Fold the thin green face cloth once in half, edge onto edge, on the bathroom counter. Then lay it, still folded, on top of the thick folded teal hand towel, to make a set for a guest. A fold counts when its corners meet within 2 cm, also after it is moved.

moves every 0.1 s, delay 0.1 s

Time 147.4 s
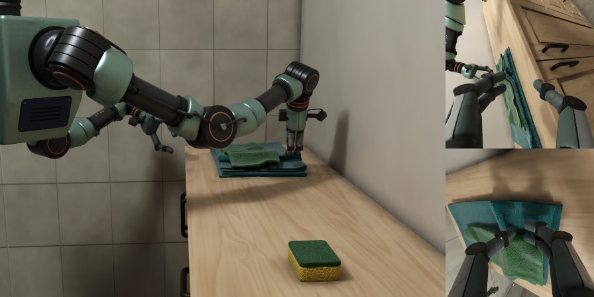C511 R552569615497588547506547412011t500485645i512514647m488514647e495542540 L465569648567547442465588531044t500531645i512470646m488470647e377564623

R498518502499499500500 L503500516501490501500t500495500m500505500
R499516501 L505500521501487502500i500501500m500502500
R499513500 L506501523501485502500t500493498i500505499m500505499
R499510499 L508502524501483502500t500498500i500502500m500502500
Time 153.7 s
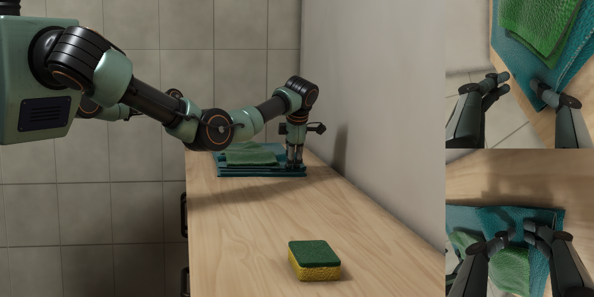C511 R552578616497588546506547412011t500485645i512514646m488514647e494544540 L505576698575559530446581478032t500525645i512476647m488476647e401536627

R499501494
R500501491
R500501489m500505501 L496501500t500506502
R500501488i500504502
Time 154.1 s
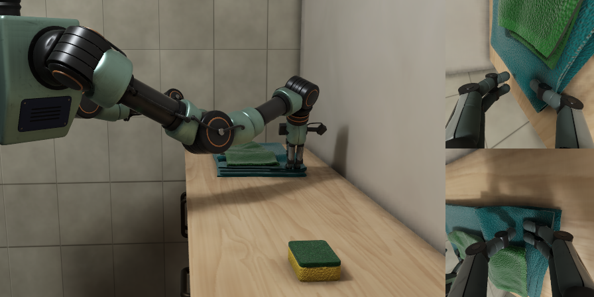C511 R552578614497588547507547412011t500485645i512514646m488513647e494546538 L505576698575559530446581478032t500525645i512476647m488476647e401537627

R499501489500500500500 Lt500505502
R500501490m500506501
R500501490
Ri500505502m500507502
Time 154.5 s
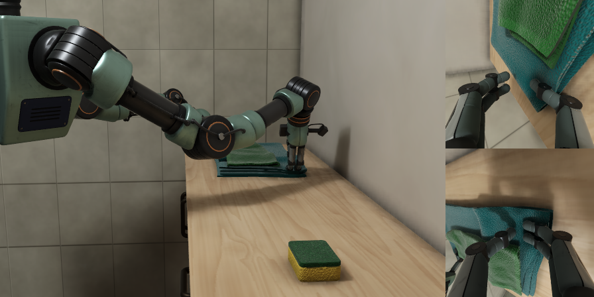C511 R553578610497588547507547412010t500485645i512513646m488513646e494548534 L505576698575559530446581478032t500525645i512476647m488476647e401537627

hold
Ri500506502
R499501498
hold
Rm500506502
hold
Ri500506501
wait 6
Ri500506502
R499498498
R499491497
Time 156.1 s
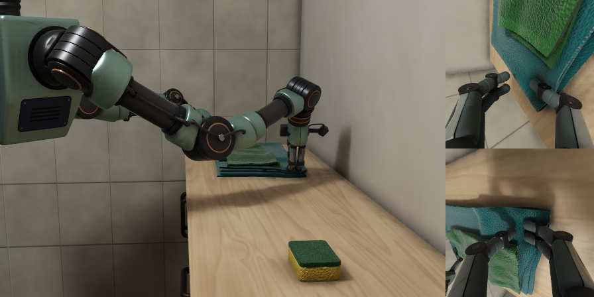C511 R553578610497588547507547412012t500485645i512514647m488514647e494548534 L505576698575559530446581478032t500525645i512476647m488476647e401537627

R498485497
R496482497499500500500
R491482499i500499499m500499499
R483483503499498500500i500496498m500496498 L497502500
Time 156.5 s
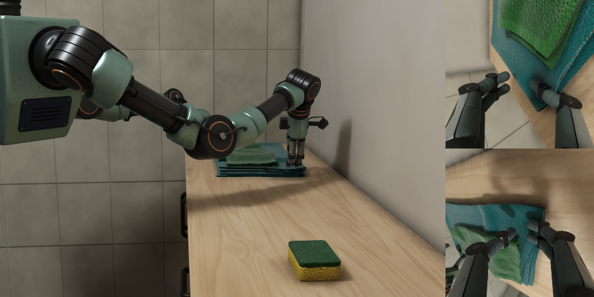C511 R551572608497589546506546412017t500485645i512519648m488519648e495547534 L505576698575559530445581478032t500525645i512476647m488476647e401537627

R473487506499497500500i500495498m500495498
R465491507499496500500
R458494507500496500500i500498500m500498500
R456497506501497501500
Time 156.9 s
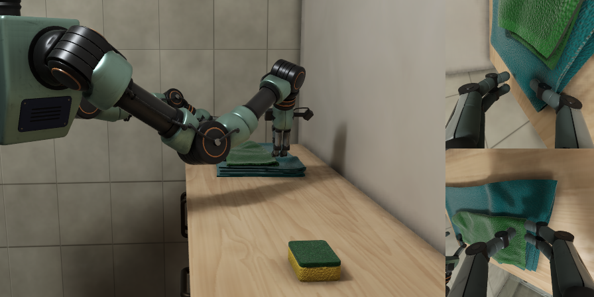C511 R537568611495589545511545412012t500485645i512514646m488514646e490552536 L505576698575559530445581478032t500525645i512476647m488476647e401537627

R454499505501497501500
R454499505500497500500
R452499506501497500500
R453500507501497501500
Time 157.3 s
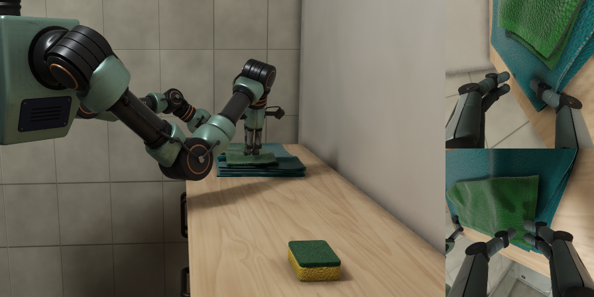C511 R517567613493588546515547413012t500485645i512514647m488514647e479561538 L505576698575559530445581478032t500525645i512476647m488476647e401537627

R455503508
R460507509
R469512509501501500500 Lt500504501
R482517506
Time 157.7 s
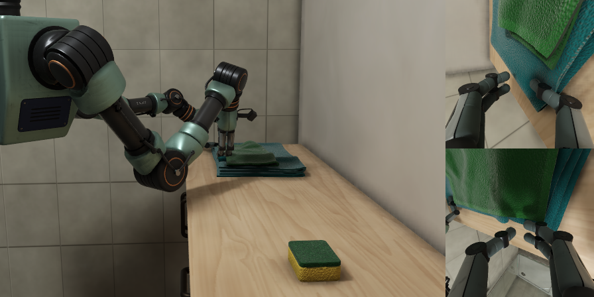C511 R501571617492588547515548413012t500485645i512514647m488514647e464568542 L505576698575559530446581478032t500525645i512476647m488476647e401537627

R492518504
R498515502 Lt500505501
R500512500
R500509499
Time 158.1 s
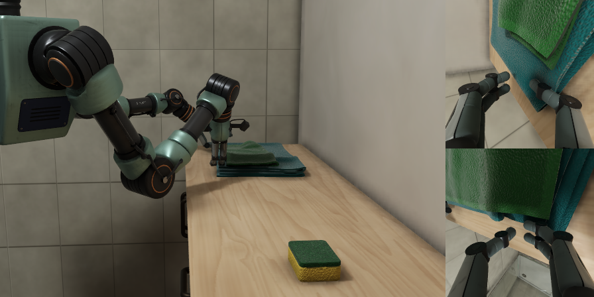C511 R499578618492588547515548414012t500485645i512514646m488514647e460570541 L505576698575559530445581478032t500525645i512476647m488476647e401537627

R499506500
hold
R499501500
Ri500502501
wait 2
R500501498i500503501
